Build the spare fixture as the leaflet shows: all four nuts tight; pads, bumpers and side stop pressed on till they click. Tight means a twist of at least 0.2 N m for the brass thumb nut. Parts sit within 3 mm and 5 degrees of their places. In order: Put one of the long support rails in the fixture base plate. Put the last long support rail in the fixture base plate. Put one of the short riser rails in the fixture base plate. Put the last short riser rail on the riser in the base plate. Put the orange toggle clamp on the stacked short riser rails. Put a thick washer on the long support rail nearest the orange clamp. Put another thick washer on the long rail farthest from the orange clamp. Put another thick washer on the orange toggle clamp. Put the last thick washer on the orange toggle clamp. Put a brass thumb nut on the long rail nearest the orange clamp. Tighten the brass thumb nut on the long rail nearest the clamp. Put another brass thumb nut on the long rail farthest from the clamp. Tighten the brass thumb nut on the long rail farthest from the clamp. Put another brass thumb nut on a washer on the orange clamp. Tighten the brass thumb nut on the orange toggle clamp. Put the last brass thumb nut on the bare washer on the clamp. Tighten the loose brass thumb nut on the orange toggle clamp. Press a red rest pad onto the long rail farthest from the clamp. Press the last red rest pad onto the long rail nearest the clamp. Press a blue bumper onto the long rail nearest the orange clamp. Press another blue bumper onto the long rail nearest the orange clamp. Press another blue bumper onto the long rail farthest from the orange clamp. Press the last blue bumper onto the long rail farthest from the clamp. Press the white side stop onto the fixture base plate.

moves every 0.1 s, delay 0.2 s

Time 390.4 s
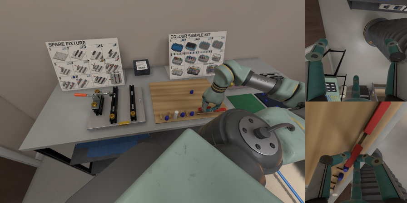C549 R574622345500600500513500401011t500476647i507505646m494506646e626561297 L393555226500600500573500568142t500582647i571459647m429459647e401492157 E457549

hold
R500498499
hold
Rm505492495
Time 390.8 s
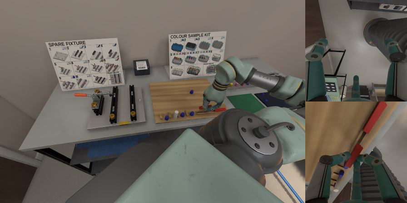C549 R574620345500600500513500401012t500476647i507505646m494506647e626560297 L393555226500600500573500568142t500582647i571459647m429459647e401492157 E457549

hold
hold
R499499499i496494497m505492496
hold
hold
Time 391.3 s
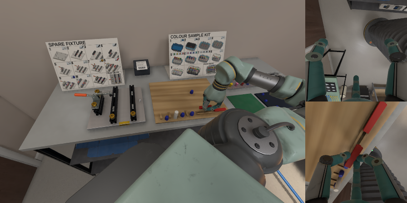C549 R574620345500600500513500401012t500476647i507505646m494505646e626560297 L393555226500600500573500568142t500582647i571459647m429459647e401492157 E457549

hold
R494492500500494500500
R486486501500488500500e496496514
R472482504501482500500e491495527
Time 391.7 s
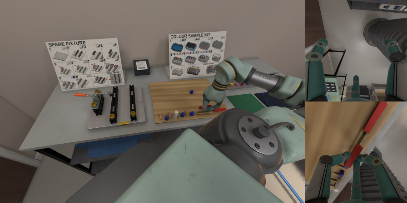C549 R573619345500600500514500401012t500476647i507505646m494505646e626560298 L393555226500600500573500568142t500582647i571459647m429459647e401492157 E457549

R461483507501478500500t500510496i497494497m504491496
R449486509501475501500
R443488510501474501500
R438490510501474501500
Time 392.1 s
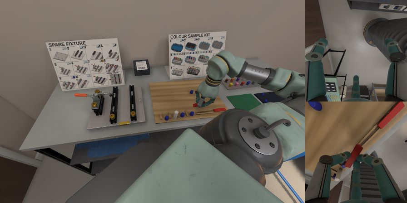C549 R563614347500600501536501407012t500476647i507505646m494505646e623559306 L393555226500600500573500568142t500582647i571459647m429459647e401493157 E457549

R437491510501475501500
R436493510501475501500
R436495510501475502500
R436496511501475502500t500511496i498494498m504492497
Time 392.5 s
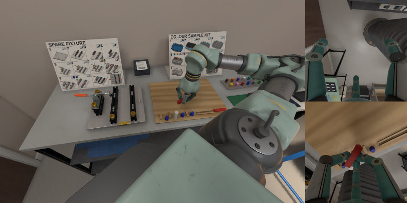C549 R540611351499600502564502423012t500476647i507505645m493505646e611553327 L393555226500600500573500568142t500582647i571459647m429459647e401492156 E457549

R437497511501475502500
R437498511501475502500e441488538
R437500511500475502500e441487533
R437501511500475502500
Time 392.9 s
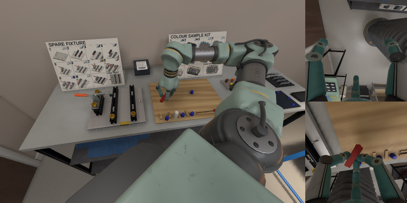C549 R514611356497600502587504451012t500476647i508505646m494505647e586548349 L393555226500600500573500568142t500582647i571459647m429459647e401493156 E457549

R438502511501475502500
R442504510501475502500
R447506508501476502500
R456508507500479502500
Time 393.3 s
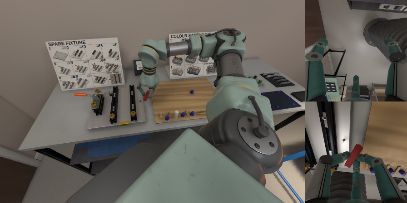C549 R494611360495600500597505477012t500475647i508505646m494505647e570544356 L393555226500600500573500568142t500582647i571459647m429459647e402492156 E457549

R465509505500481502500
R477510504500484501500
R486510502501487501500
R494507501501492501500
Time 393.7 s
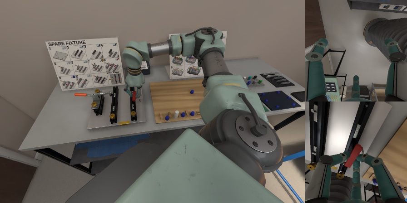C549 R477615363493600498600507506012t500475647i508505646m494505647e551545361 L393555226500600500573500568142t500582647i571459647m429459647e402492156 E457549

hold
hold
hold
hold
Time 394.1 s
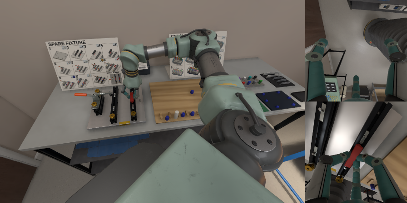C549 R475617363493600498599507514012t500475647i508505646m494505647e549545361 L393555226500600500573500568142t500582647i571459647m429459647e402492156 E457549

R501499499
R501500499
R502501499
R502503499
R502505499
R501506499
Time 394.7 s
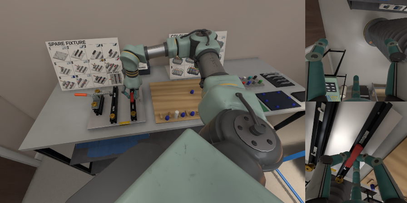C549 R475618363493600499599507513012t500475647i508505646m494505647e549546361 L393555226500600500573500568142t500582647i571459647m429459647e402492156 E457549

R501506499
R501504499
hold
R501502500
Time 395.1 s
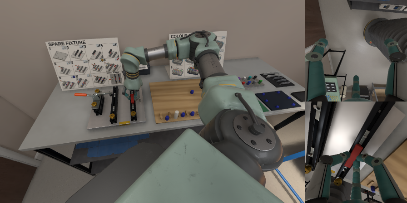C549 R475620363493600499599507513011t500475647i508504646m494505646e549547361 L393555226500600500573500568142t500582647i571459647m429459647e402492156 E457549

hold
hold
R501498500
R501494500499500500500
R501494500498501499500
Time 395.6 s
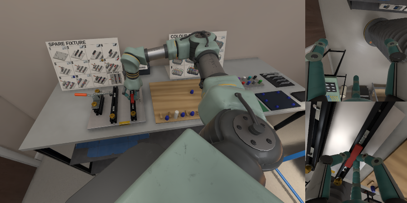C549 R475620363493600498599507513012t500475647i508504646m494504646e549547361 L393555226500600500573500568142t500582647i571459647m429459647e402492156 E457549

R501495500496502499500
hold
R501499499
R501501499
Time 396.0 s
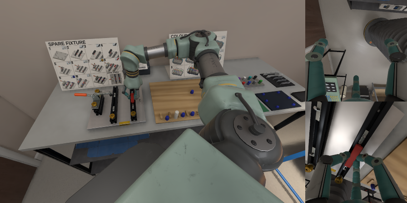C549 R476618363494600495599507512012t500475647i508504646m494505647e549546361 L393555226500600500573500568142t500582647i571459647m429459647e402492156 E457549

R500504499
R501505499
R501505499
hold
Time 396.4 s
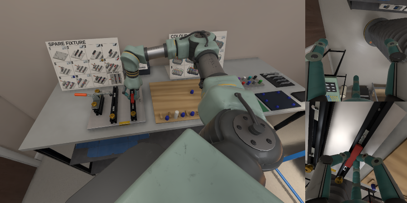C549 R476620363494600495599507511012t500475647i508504646m494505646e548547361 L393555226500600500573500568142t500582647i571459647m429459647e402492156 E457549

R501503500
hold
hold
R501499500
R501495500
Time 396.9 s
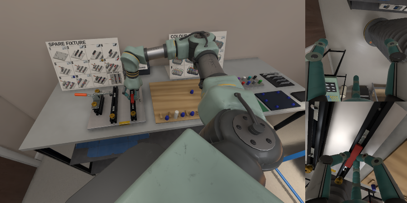C549 R475620363494600495599507511011t500475647i508504646m494504646e548547362 L393555226500600500573500568142t500582647i571459647m429459647e402492156 E457549

R501493500
R501492499
hold
R501497499
hold
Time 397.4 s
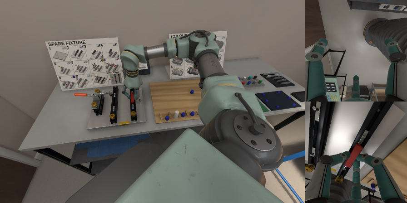C549 R476618363494600495599507511012t500475647i508504646m494505647e549546361 L393555226500600500573500568142t500582647i571459647m429459647e402492156 E457549

hold
hold
R501501498
R501502498
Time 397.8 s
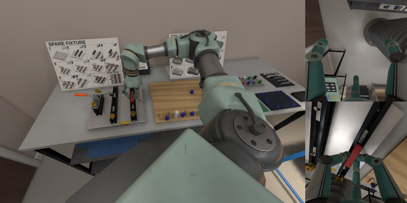C549 R476618363494600495599507511012t500475647i508504646m494505647e549546361 L393555226500600500573500568142t500582647i571459647m429459647e402492156 E457549

R501504498
R501504499
R501505499
R501504500
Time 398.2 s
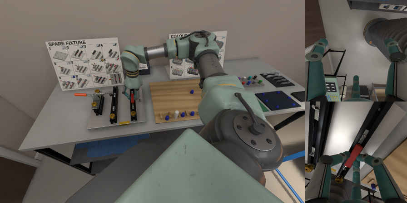C549 R476619363494600495599507511012t500475647i508504646m494505647e549547361 L393555226500600500573500568142t500582647i571459647m429459647e402492156 E457549

hold
hold
hold
R501499500
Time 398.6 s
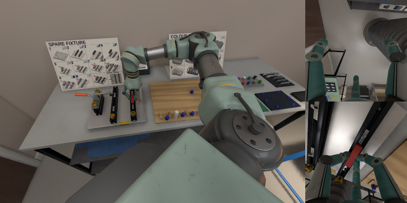C549 R476620363494600495599507511011t500475647i508504646m494504646e548547362 L393555226500600500573500568142t500582647i571459647m429459647e402492156 E457549

R501495499499500500500
R501494500
R501495500498500500500
hold
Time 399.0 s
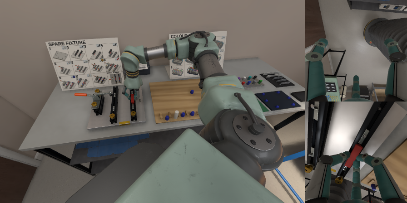C549 R476619363494600494599507511012t500475647i508504646m494505647e549547361 L393555226500600500573500568142t500582647i571459647m429459647e402492156 E457549

hold
R500501499
R500503499
R500505499
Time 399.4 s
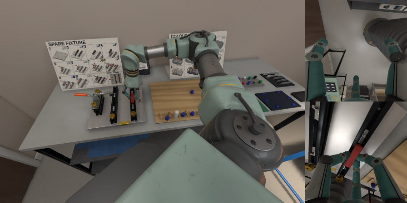C549 R476619363494600493599507511012t500475647i508504646m494505647e549547361 L393555226500600500573500568142t500582647i571459647m429459647e402492156 E457549

R501504499
R501503499
hold
hold
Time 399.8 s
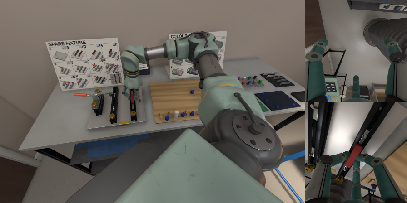C549 R476620363494600493599507511011t500475647i508504646m494504646e548548361 L393555226500600500573500568142t500582647i571459647m429459647e402492156 E457549

R501505500t500516493i494493495m506490494
R501506500t500525487i482486486m518484484
R501506500t500535479i472480473m529478471
Rt500528485i477484481m524483480
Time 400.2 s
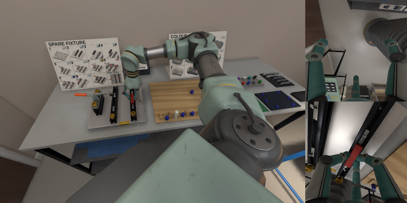C549 R475620363494600493599507511010t500476647i507504645m495504645e548548362 L393555226500600500573500568142t500582647i571459647m429459647e402492156 E457549

R501505500t500510496i493495495m508494495
Rt500499500i502501501m498501501
Rt500497500i503501501m497501501
Rt500497500i504502501m496502501
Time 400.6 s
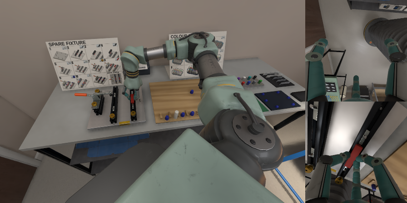C549 R475620364494600493599507511010t500475647i507504644m495504645e548548362 L393555226500600500573500568142t500582647i571459647m429459647e402492156 E457549

Rt500497500i505503501m495503501
Rt500492499i517510502m480511502
Rt500495500i520511504m477513503
Rt500499500i522512504m475513503
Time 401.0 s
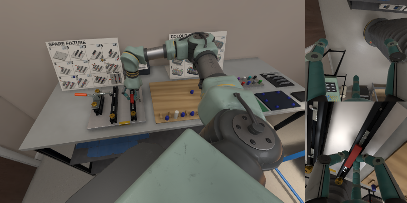C549 R475621363494600493599507511019t500469647i509505642m492506643e548548361 L393555226500600500573500568142t500582647i571459647m429459647e402492156 E457549

Rt500505500i520511504m481510502
Rt500506500i519512505m494503501
Rt500504500i518511506m504497501
Ri518511506m508496500
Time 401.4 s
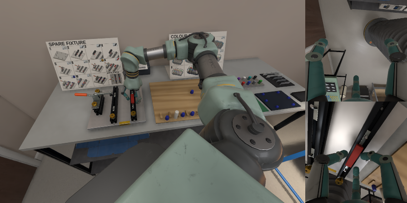C549 R475620363494600493599507511044t500470647i521511642m468519646e548548362 L393555226500600500573500568142t500582647i571459647m429459647e402492156 E457549

Ri501501502
Ri491495499
Ri489494499
Rt500502500
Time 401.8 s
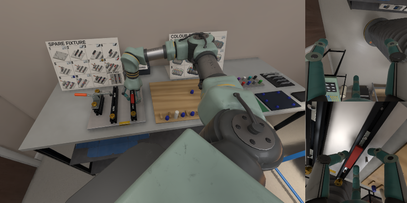C549 R475621363494600493599507511047t500471647i532518648m475515646e548548361 L393555226500600500573500568142t500582647i571459647m429459647e402492156 E457549

Rm501499500
R502499499501501499500
R502494499504501496500t500503499
R500488498507500494500
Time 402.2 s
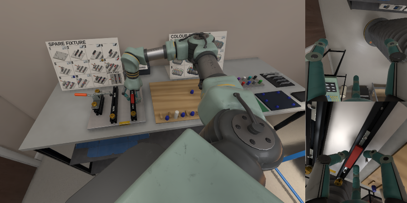C549 R475621363494600493599507511042t500471647i525514647m476514646e548548361 L393555226500600500573500568142t500582647i571459647m429459647e402492156 E457549

R495485498506500494500
R490485498
R491490499t500499500
hold
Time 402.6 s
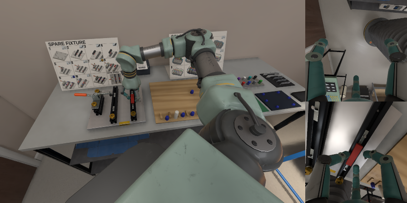C549 R475618363500600499599500511040t500473646i525514647m476514646e545545361 L393555226500600500573500568142t500582647i571459647m429459647e402492156 E457549

hold
Rt500504500i495497499m503498500
Rt500511500i489493499m509495500
Rt500511500i489494499m509494500
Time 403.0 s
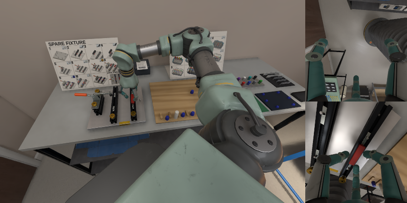C549 R473616363500600499599500511038t500473646i524514647m477514646e542544361 L393555226500600500573500568142t500582647i571459647m429459647e402492156 E457549

Rt500511500i490494500m510494500
Rt500503499i496498498m504498498
Rt500513494i484491491m516491491
Rt500502500i499499500m502499500
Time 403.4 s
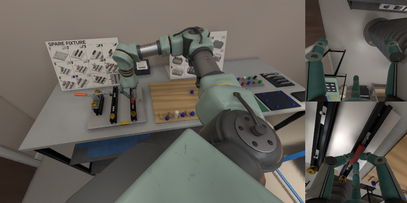C549 R473616363500600499599500511014t500486646i513507646m486508646e542544361 L393555226500600500573500568142t500582647i571459647m429459647e402492156 E457549

Rt500509496i489494494m511494494
Rt500517490i479488484m521488485
Rt500499501i501501501m499501501
Rt500507497i490495495m509495495
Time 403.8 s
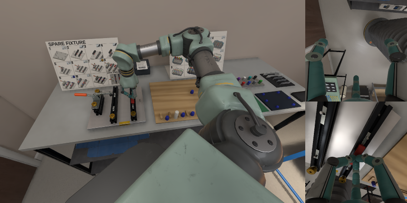C549 R473616363500600499599500511000t500492644i506503644m494503643e542544361 L393555226500600500573500568142t500582647i571459647m429459647e402492156 E457549

Rt500496503i504503504m496503504
Rt500503499i496498499m504498499
Rt500497502i504502503m497502503
Ri503502502
Ri503502501
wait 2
R501501499501500500500
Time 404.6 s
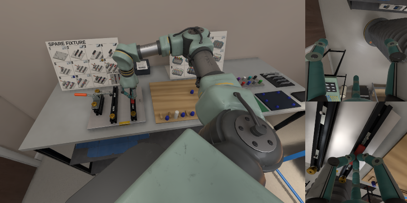C549 R473616363500600499599500511007t500489647i510506646m490505647e542544361 L393555226500600500573500568142t500582647i571459647m429459647e402492156 E457549

R501504499
R501506499
R501505500
R501505500
R501505500
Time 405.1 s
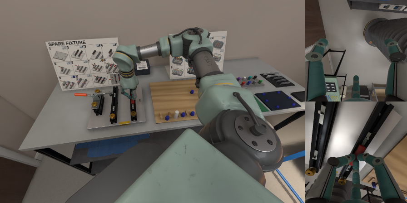C549 R473618363500600500599500511006t500489647i510506646m491505646e542545362 L393555226500600500573500568142t500582647i571459647m429459647e402492156 E457549

R501506500
Ri500500501m499501501
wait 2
R501502500i500501501m499502501
R501499500
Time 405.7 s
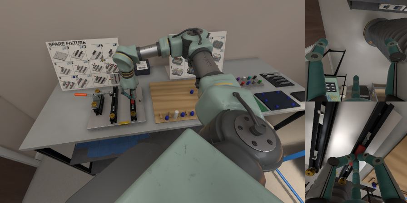C549 R472618363500600500599500511006t500489647i510506646m490505646e541545362 L393555226500600500573500568142t500582647i571459647m429459647e401492157 E457549

R501496500
R503493499i501500501
R509487498500505501500
R518484497500511501500m500499500
R531484495500516500500
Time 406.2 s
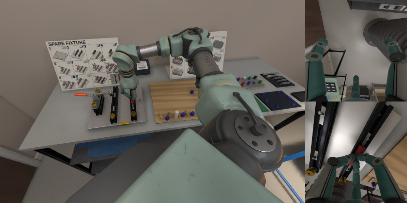C549 R473617363500600500599500511008t500489647i510506647m490507647e543544361 L393555226500600500573500568142t500582647i571459647m429459647e402492156 E457549

R543487494500519500500
R554490494500520500500
R561492493500521500500t500496500i503502500m497502500
R565493492500521500500t500488500i510506500m490506500
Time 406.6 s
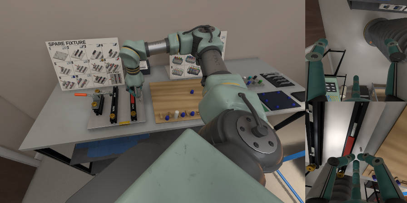C549 R482612362500600500600500494008t500489647i510506647m490506647e553543360 L393555226500600500573500568142t500582647i571459647m429459647e402492156 E457549

R566495491500521499500t500481500i517510500m483510500
R566496490499521499500
R565497491499520499500
R565498491500520500500
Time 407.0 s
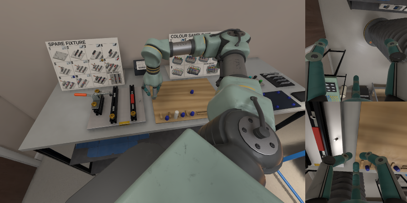C549 R505610359499600501594501467028t500477647i519511647m481511647e575544354 L393555226500600500573500568142t500582647i571459647m429459647e402492156 E457549

R565498491500520500500t500499500
R565500491500520499500
R565501491499519499500
R565502491500519499500
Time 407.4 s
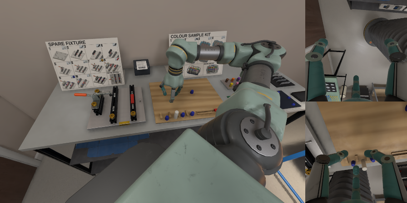C549 R529609356499600500583501444047t500469647i528516647m473516647e598549340 L393555226500600500573500568142t500582647i571459647m429459647e401492156 E457549

R565502490500519499500e538519446
R565503490500520499500
R565504491500520500500
R565505492500521500500
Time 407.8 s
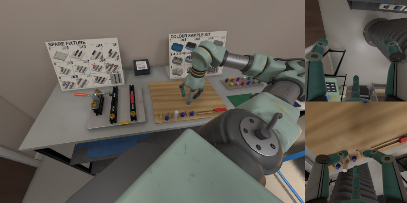C549 R556610353500600500564500423048t500468647i528516647m472516647e618558315 L393555226500600500573500568142t500582647i571459647m429459647e401492156 E457549

R565505493500521499500e520507448
R561507493500520499500e514507455
R555508493500519499500e511506460
R547510494500518499500e507505469
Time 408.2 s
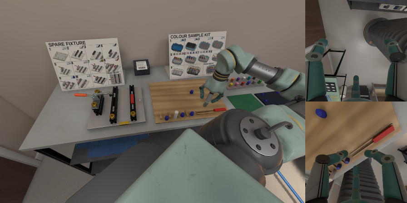C549 R577613351499600500545500411048t500468647i528516647m472516647e625561300 L393555226500600500573500568142t500582647i571459647m429459647e401493156 E457549

R538510494500516499500e504506477
R526511495500514499500
R517511496500511500500
R508507498500507500500
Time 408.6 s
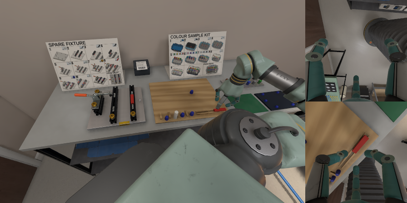C549 R596617349500600500521500402048t500468647i528516647m472516647e628564286 L392555226500600500573500568142t500582647i571459647m429459647e401493157 E457549

hold
hold
R500499499
hold
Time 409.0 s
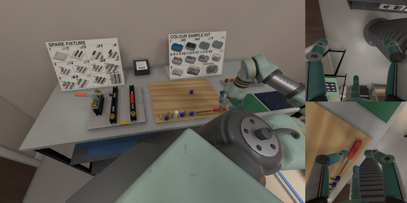C549 R599620349500600499512499401048t500468647i528516647m472516647e628565285 L392555226500600500573500568142t500582647i571459647m429459647e401492157 E457549

hold
R500504499
R500510500
R500516500
R500518500501499500500
R500517499
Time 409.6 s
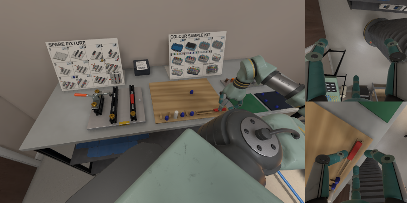C549 R599622349500600499513499401048t500468647i528516647m472516647e628566285 L393555226500600500573500568142t500582647i571459647m429459647e401492157 E457549

R500514499
R501509499
R501505499e499505499
Re499505499
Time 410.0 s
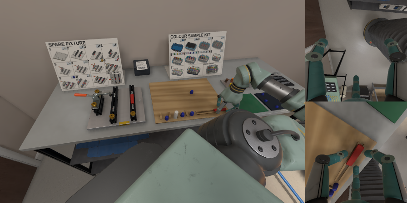C549 R599629349500600500513500401048t500468647i528516647m472516647e627569285 L392555226500600500573500568142t500582647i571459647m429459647e401492157 E457549

hold
hold
Rt500505500i495497500m504498500
Rt500506500m505497500
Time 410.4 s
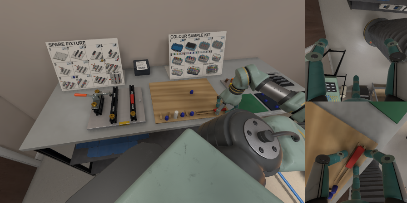C549 R599630349500600500513500401048t500468647i528516647m472516647e627570284 L392555226500600500573500568142t500582647i571459647m429459647e401492157 E457549

Rt500506500i494497500
Rt500506500i494497500m505497500
Rt500506500i494497500m505497500
Rt500506500i494496499m505497500
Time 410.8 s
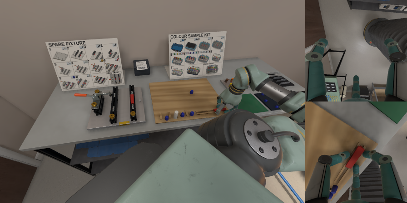C549 R599630349500600500513500401036t500475647i522513647m477513647e627570284 L393555226500600500573500568142t500582647i571459647m429459647e401492157 E457549

Rt500501499i494496499m505497500
Ri494496499m505497500
Rm505497499
Ri495496500m505496500
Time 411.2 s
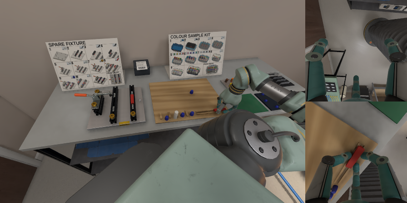C549 R599630349500600500513500401027t500478648i517511647m482511647e627570284 L393555226500600500573500568142t500582647i571459647m429459647e401492157 E457549

Ri495496500m505496500
Ri495495499m505496499
Ri494495499m506495499
R500498500i494495499m504497499
